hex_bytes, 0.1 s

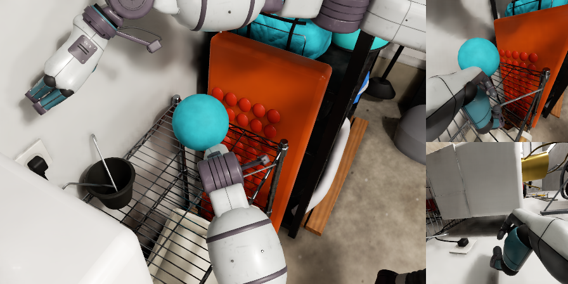R -319 468 515, -72 69 9, -21 -9 -97, 9, tips 24 37 133, 26 79 136, 9 54 93. L 51 822 578, 28 95 11, 41 -1 -91, 12, tips 24 -35 133, 26 -81 135, 8 -54 93. Camera 857, 0 76 65, 100 0 0

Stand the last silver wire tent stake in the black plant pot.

800801800800800800ECB8008008008008008008008008007EB7F5859800800800E72800800800800800800800800800
